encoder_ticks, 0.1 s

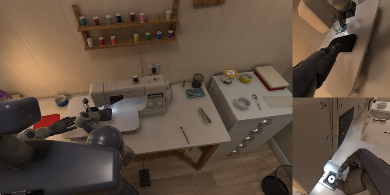R joints 7 19 -50 102 -36 -106 122, 484 -119 851, 57 10 -82, 17 -99 -1, 6, tips 15 32 124, 15 63 125, 6 44 67, -10 42 59, -21 41 54. L joints 34 -11 -25 128 30 -86 -50, 364 124 842, 15 -7 -99, -70 70 -15, 29, tips 56 -104 74, 27 -144 97, 4 -153 101, -18 -145 98, -40 -123 85. Torso joints 544. Base. Camera -173 -343 1749, 64 -5 -77, -12 -99 -4
2124,2259,1474,3212,1638,841,3442,6,15,32,124,15,63,125,6,44,67,-10,42,59,-21,41,54,2438,1918,1759,3504,2387,1064,1484,29,56,-104,74,27,-144,97,4,-153,101,-18,-145,98,-40,-123,85,544,0,0,2048

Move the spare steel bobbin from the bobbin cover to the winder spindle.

2149,2232,1471,3260,1617,834,3405,0,15,36,123,16,59,124,6,44,68,-10,42,59,-21,41,54,2438,1918,1758,3504,2387,1064,1484,29,56,-104,74,27,-143,98,4,-153,101,-18,-145,98,-40,-122,85,544,0,0,2048
